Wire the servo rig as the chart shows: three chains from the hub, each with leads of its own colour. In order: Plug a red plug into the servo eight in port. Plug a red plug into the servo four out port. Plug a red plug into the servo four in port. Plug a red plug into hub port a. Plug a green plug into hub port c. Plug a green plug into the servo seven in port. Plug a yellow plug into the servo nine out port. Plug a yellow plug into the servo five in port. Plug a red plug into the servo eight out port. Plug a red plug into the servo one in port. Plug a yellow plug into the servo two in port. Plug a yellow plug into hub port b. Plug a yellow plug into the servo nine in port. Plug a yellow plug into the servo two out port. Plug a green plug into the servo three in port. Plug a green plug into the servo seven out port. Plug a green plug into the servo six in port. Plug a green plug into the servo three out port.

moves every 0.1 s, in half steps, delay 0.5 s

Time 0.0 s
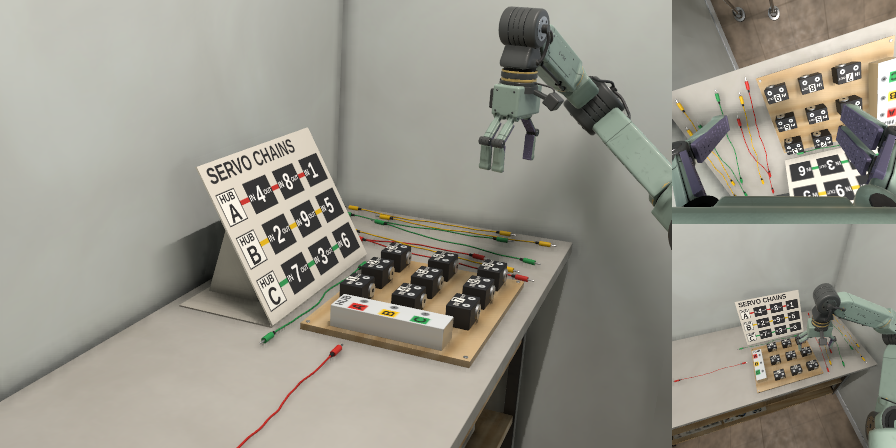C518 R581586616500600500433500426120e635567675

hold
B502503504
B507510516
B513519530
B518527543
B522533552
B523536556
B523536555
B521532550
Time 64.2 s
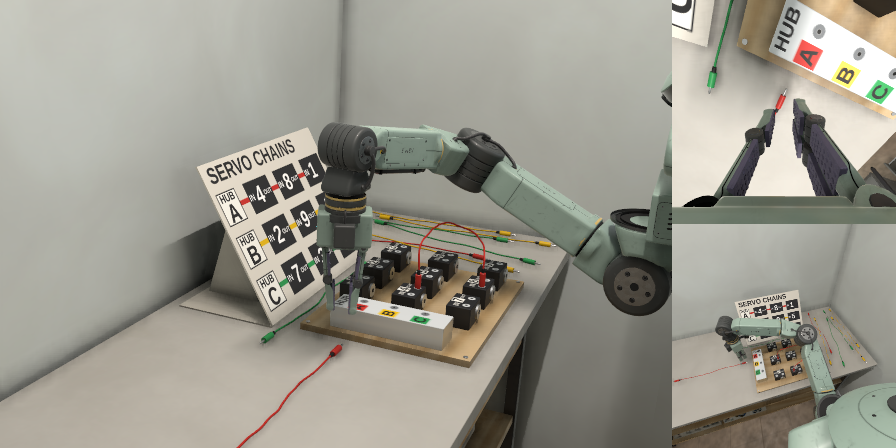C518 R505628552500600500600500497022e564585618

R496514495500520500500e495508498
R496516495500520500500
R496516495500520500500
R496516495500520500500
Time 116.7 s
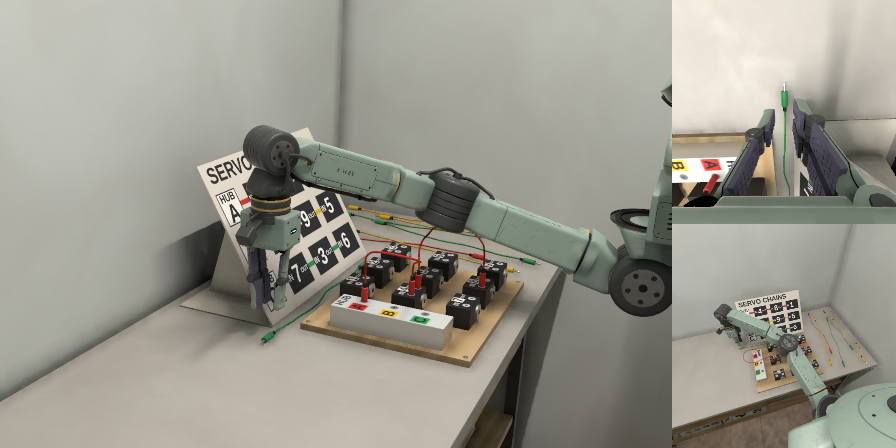C518 R476634562500600500411500546022e551601603

Re499502507
Re499496512
Re500490513
R500502500e500486513
Re500484513
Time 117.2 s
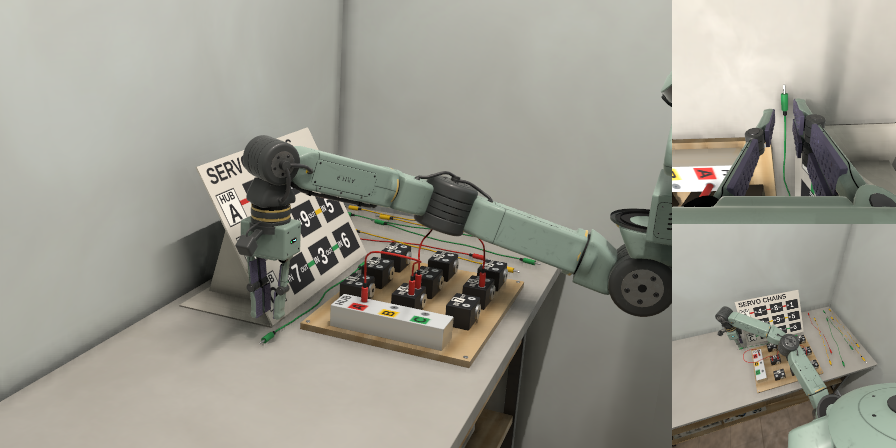C518 R476635562500600500411500546022e551602603

Re501482513
Re500484513
Re501486511
Re502484508
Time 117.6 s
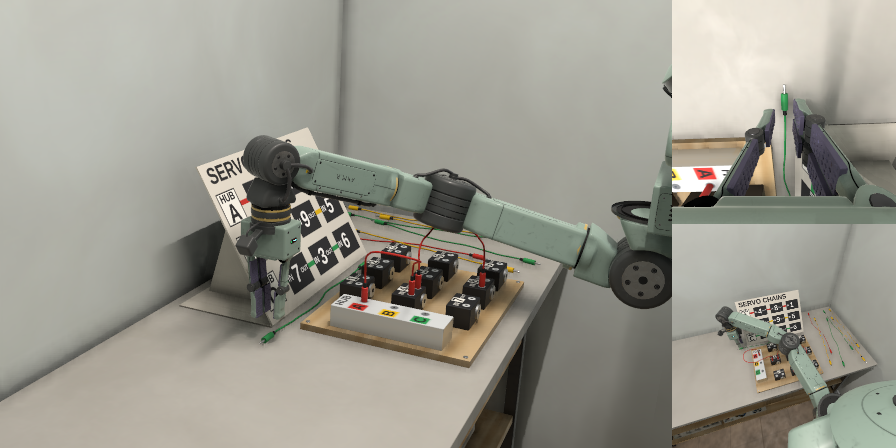C518 R476635562500600500411500546022e551601605

R500500500e501490506
hold
hold
hold
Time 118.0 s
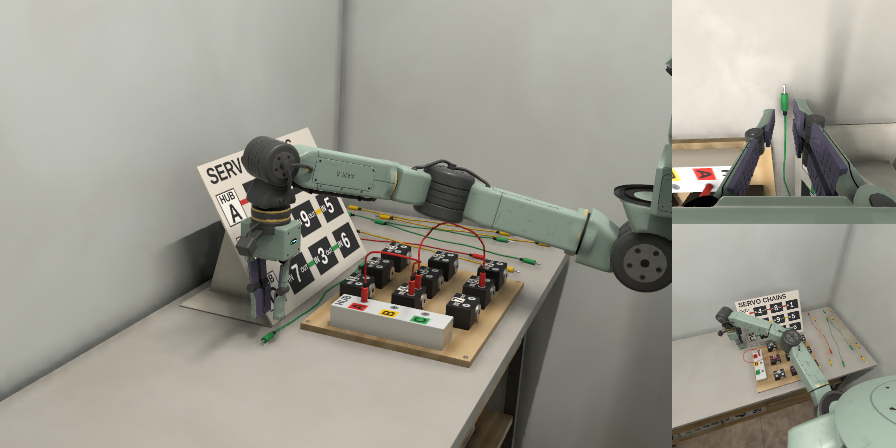C518 R476636562500600500411500546022e550597607

hold
hold
Re503486503
Re508468507
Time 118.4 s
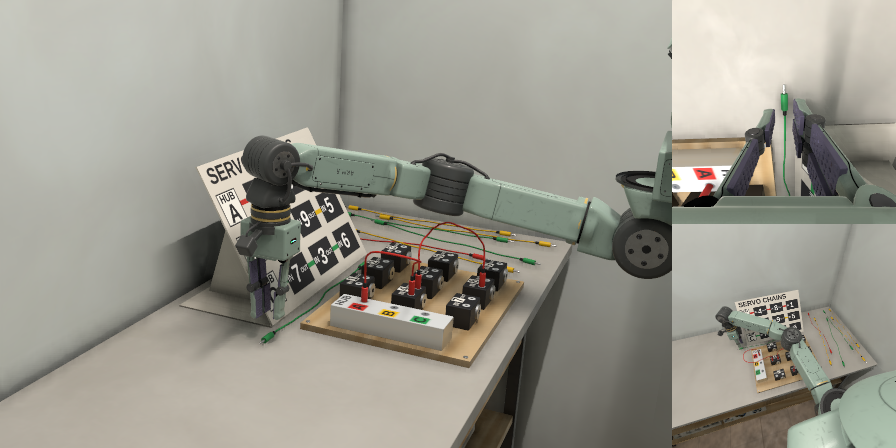C518 R476636562500600500411500546022e550595609

Re511458504
Re513446500
Re514448496
Re513456494
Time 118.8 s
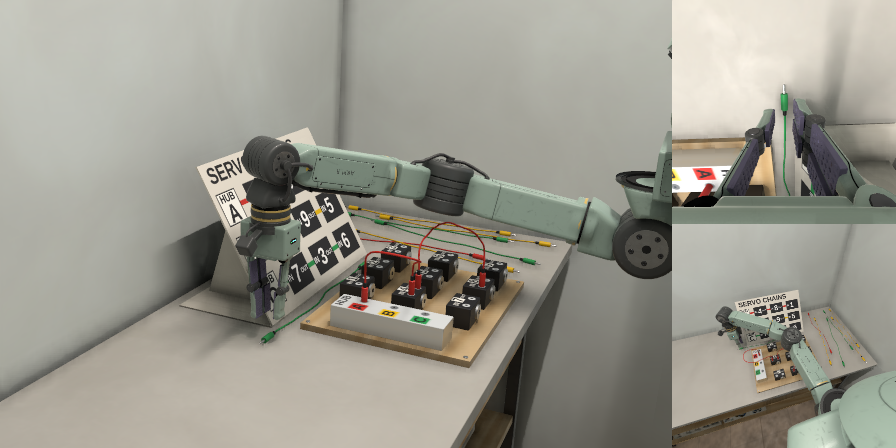C518 R476636562500600500411500546022e550595609

Re512460492
hold
hold
hold
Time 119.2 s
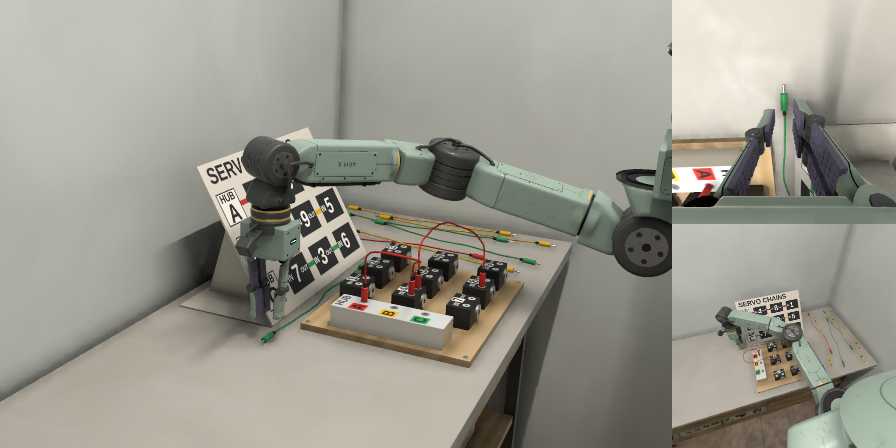C518 R476636562500600500411500546022e552587609

R500508500
R500516500500498500500
R499526503
R499530503498498501500
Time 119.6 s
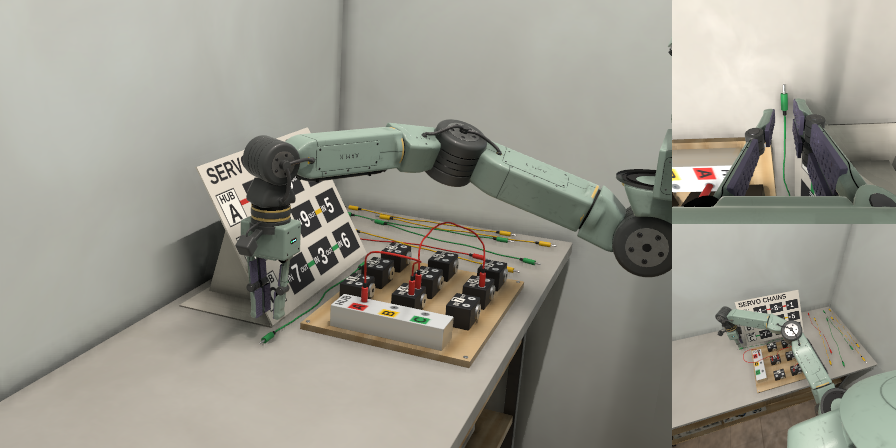C518 R476635562500600500411500546022e554579607

R500528500
R500526500500498500500
R499524498
R501518497
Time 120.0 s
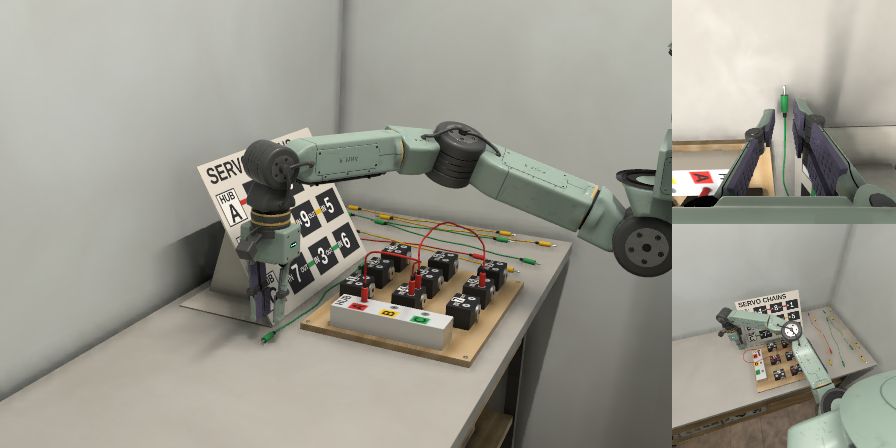C518 R476639562500600500411500545022e553581608

R502510499
R500502500
hold
hold
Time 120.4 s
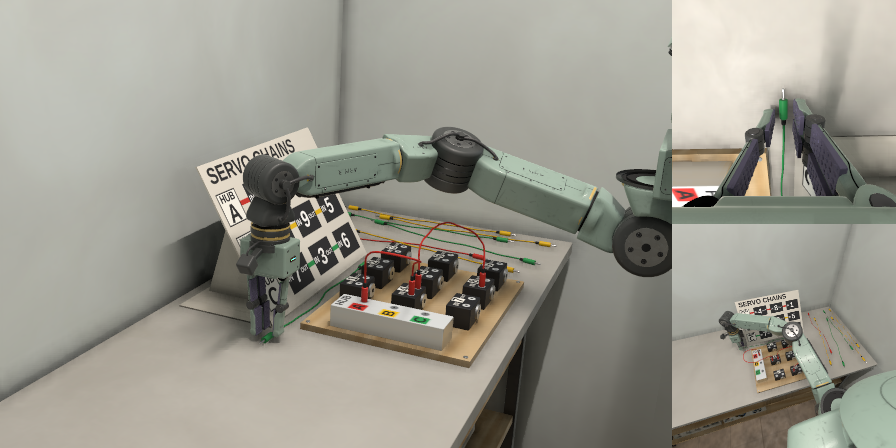C518 R475644563500600500410500544022e553583609

R500500500500500500486
hold
hold
hold
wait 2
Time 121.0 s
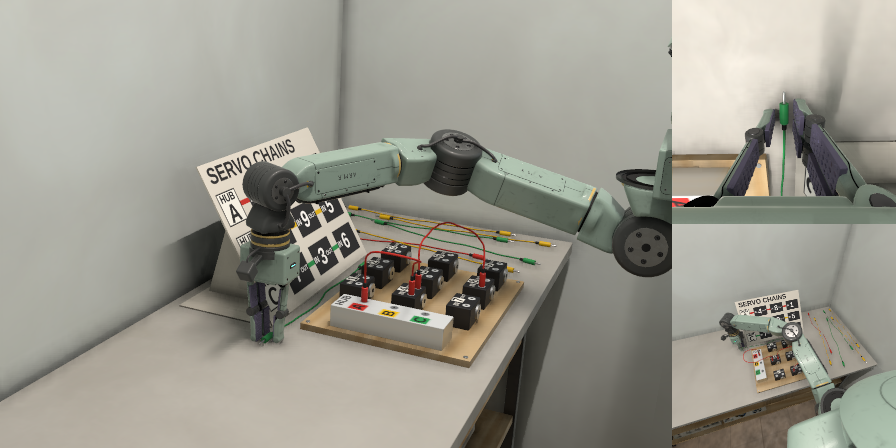C518 R475646562500600500410500544022e553584609

R500500500500500500497
hold
hold
hold
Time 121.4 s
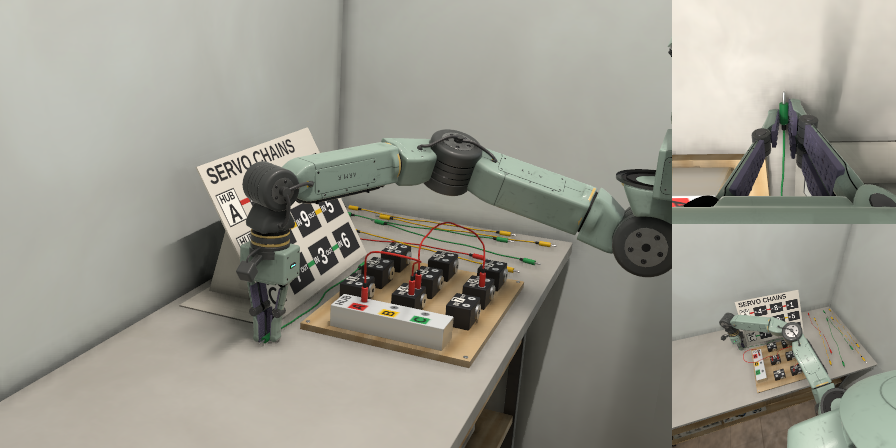C518 R475646562500600500410500544011e553584609

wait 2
R494494487500496500500
R490490474501490502500
R489490467501488502500
R490490469500488500500
R490490474500488500500
R490494474500486500500
R493498475500482500500
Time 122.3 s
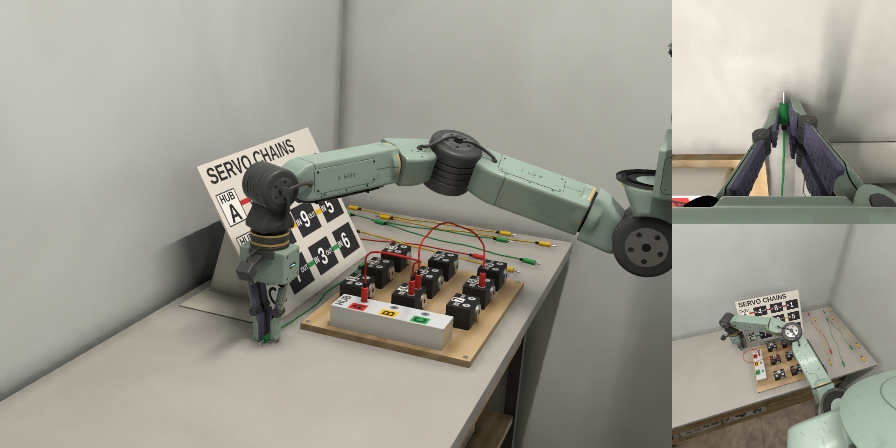C518 R475646561500600500410500543010e552584608

R495498476500480500500
R497498475500480500500
R499500474500480500500
R501500473501478502500
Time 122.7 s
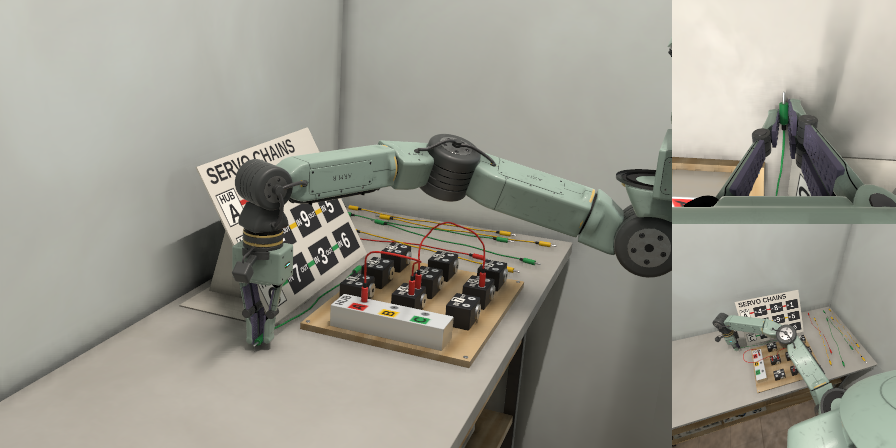C518 R472643554500600500406500534010e550585600

R502498475501476502500
R502496475500476500500
R504498474500474500500
R506500475500474500500
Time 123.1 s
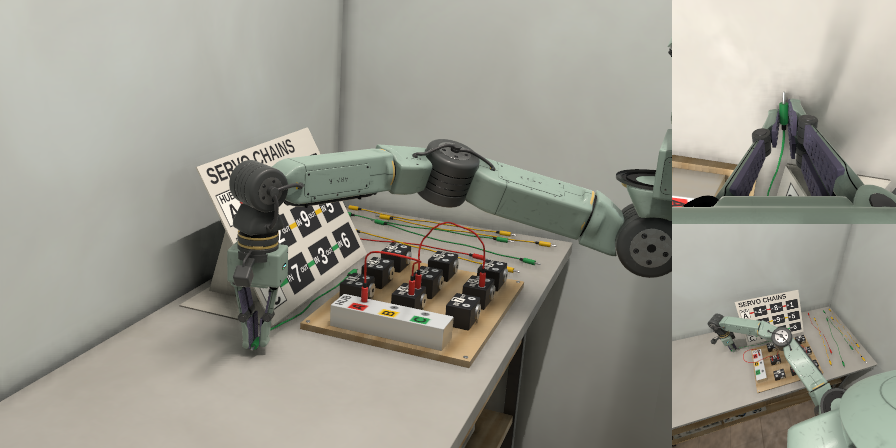C518 R472643549500600500402500521010e549586596

R508500474500472500500
R509500476500472500500
R512500474500472500500
R516498473500470500500
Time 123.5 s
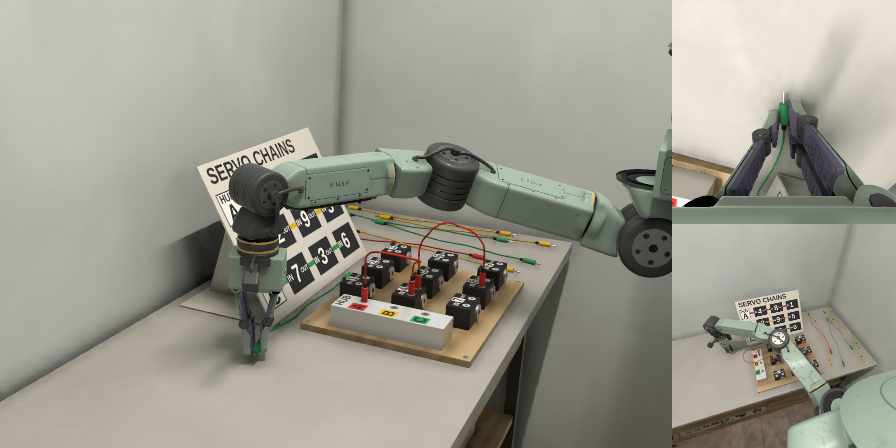C518 R472642543500600500400500501010e548586591

R518498472500468500500
R519500469500468500500
R521502468500468500500
R523502469500466500500
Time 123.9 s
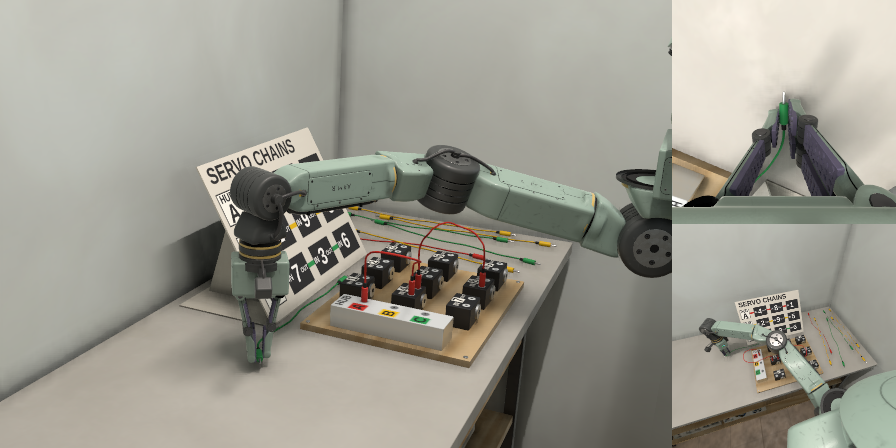C518 R473642538499600500402500483010e548587589

R526502470499466498500
R529500471499466498500
R530500473500464500500
R531498477500464500500
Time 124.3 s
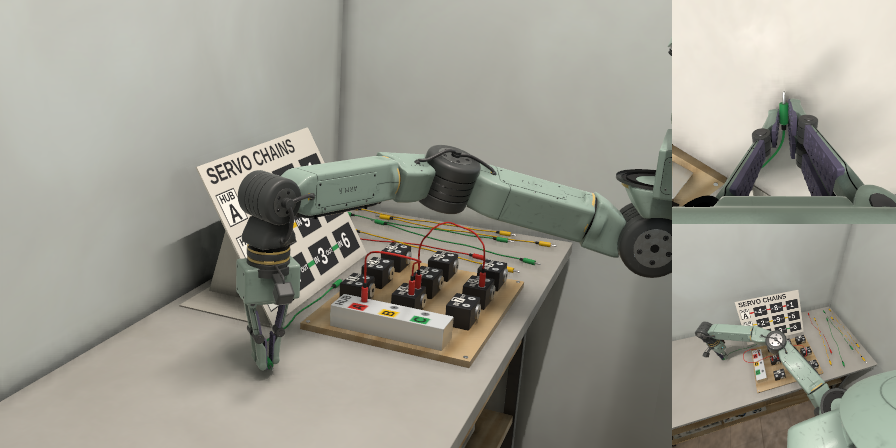C518 R477642532499600500408499460010e548586588

R537500479500464500500
R540500482500464500500e505488511
R541498483499462498500
R541498483499462498500
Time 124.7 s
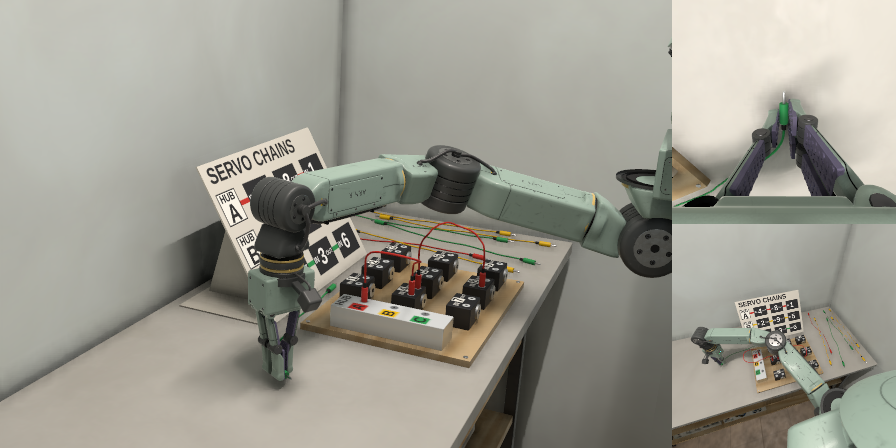C518 R483643525500600500422500438010e548586588

R544500482500462500500
R545500484500464500500
R543500484500464500500
R543500484499464498500
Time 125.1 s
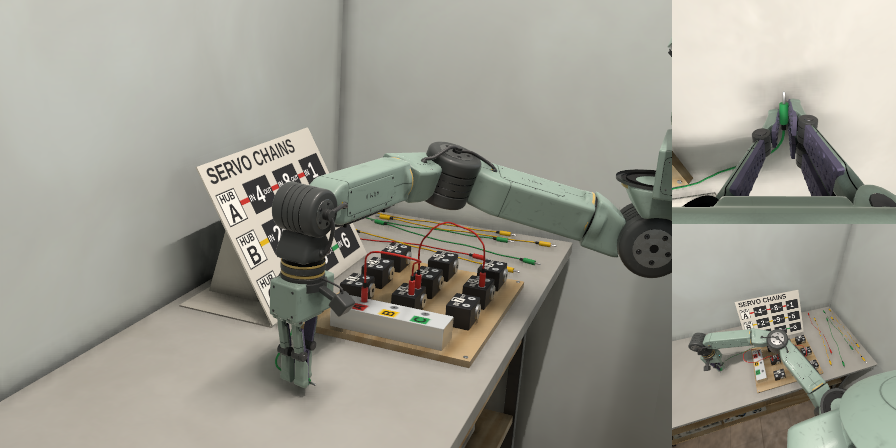C518 R491643520499600500442500419010e549584590

R544502486501464497500
R543502489500464500500
R542500492501464502500
R544500495499466503500
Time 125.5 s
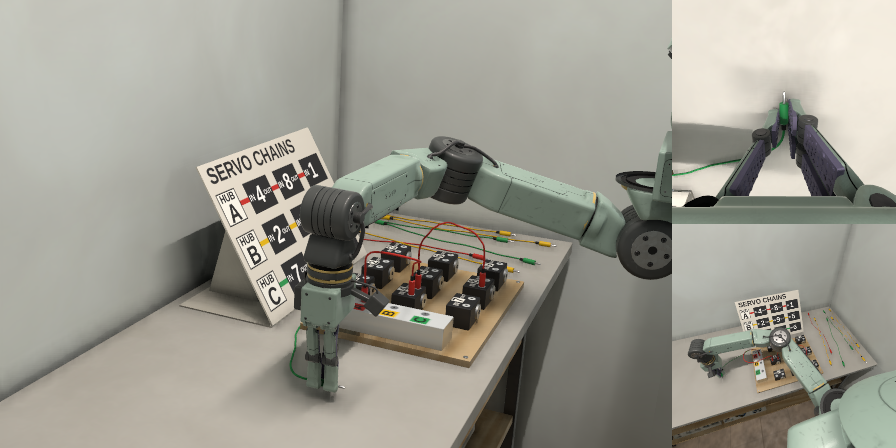C518 R500642517499600500467500405010e550583593

R546500499499466503500
R546500503497466503500
R547498507498466505500
R545498512500470504500
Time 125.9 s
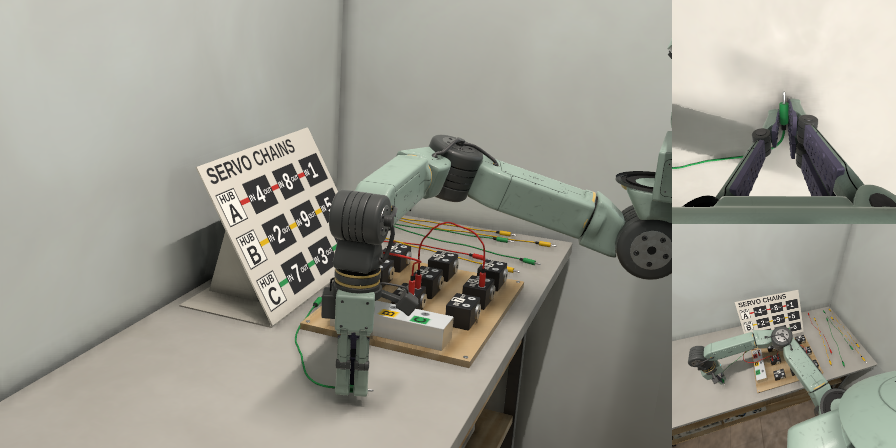C518 R511643514499600500498500400010e550583596

R544498515499470503500
R541498518497470503500
R540498519497472503500
R537500518500472504500
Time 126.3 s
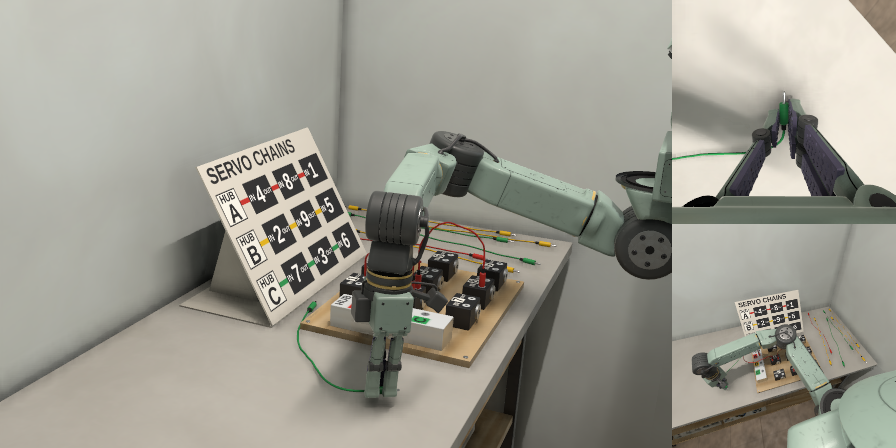C518 R520643513496600498521499402010e551582600

R530500517500474504500
R517500512
R506500504499496498500
hold
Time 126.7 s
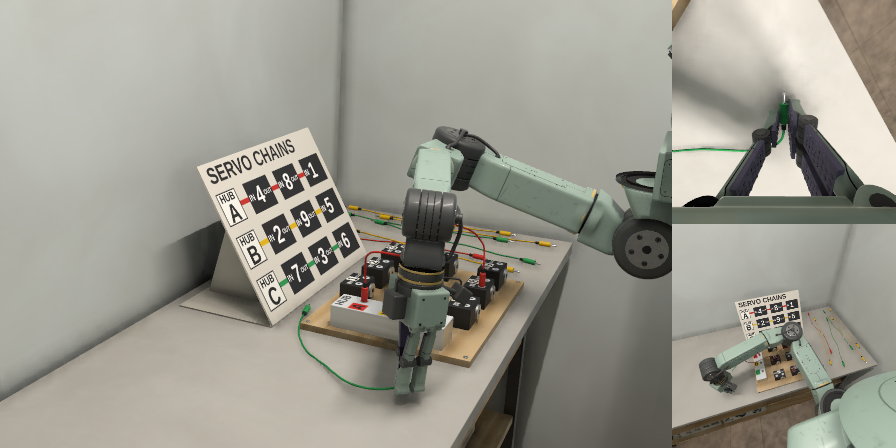C518 R531642517492600495546499411010e554581610

R500500500
R501500502500498500500
R509500511497490503500
R520500519494482507500
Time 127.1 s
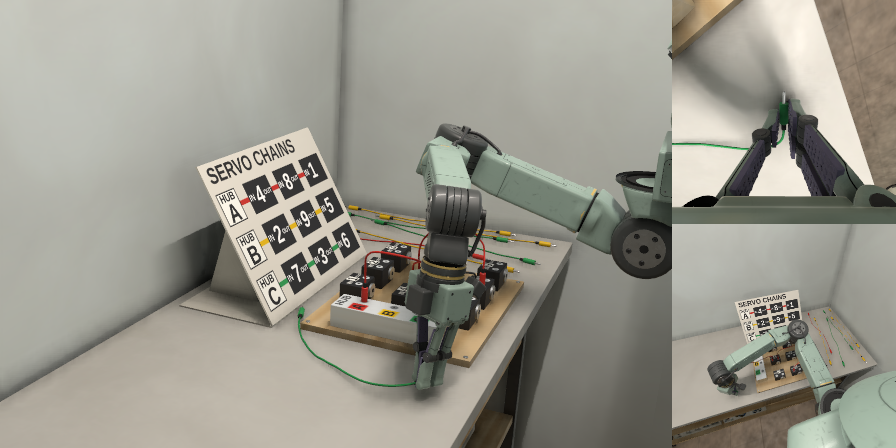C518 R536642520490599493558500418010e555581613

R525500526493478508500
R525500526492478506500
R525500526494478505500
R524500524494480505500
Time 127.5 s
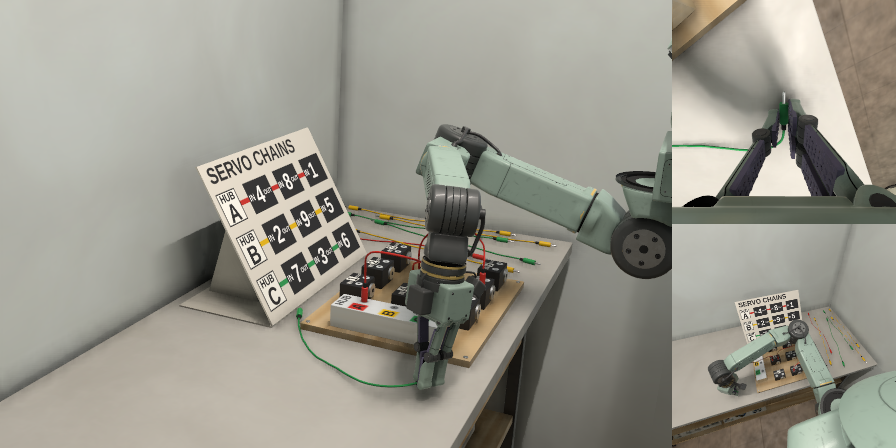C518 R536642520491599493559500419010e555582614

R522500525494480505500
R520500524494480505500
R518498520495482504500
R517498518495484504500
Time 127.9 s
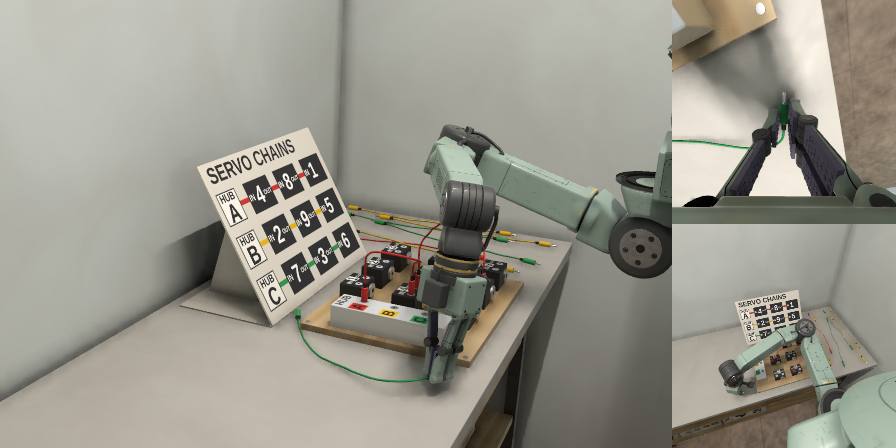C518 R541642525487598486570499429010e559584623

R514500516495482504500
R509502516495484504500
R508512512496488502500
R506518508
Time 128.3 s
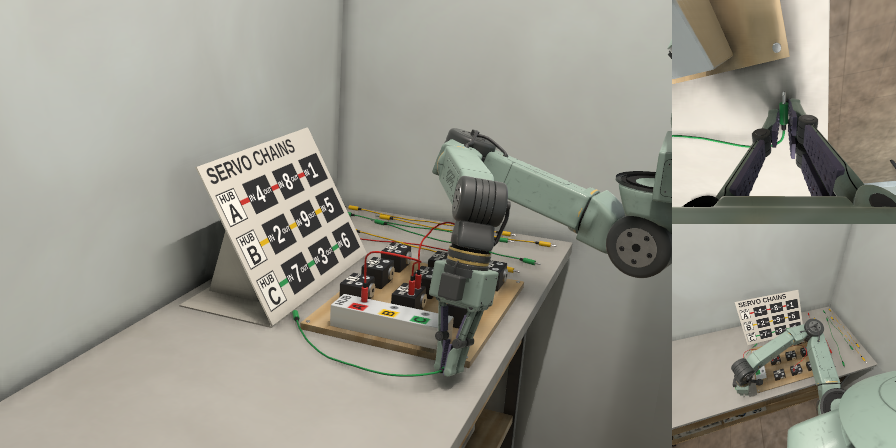C518 R546642530486597479580499440010e563587633

R503514505498498501500
hold
R500500500500500500500
hold
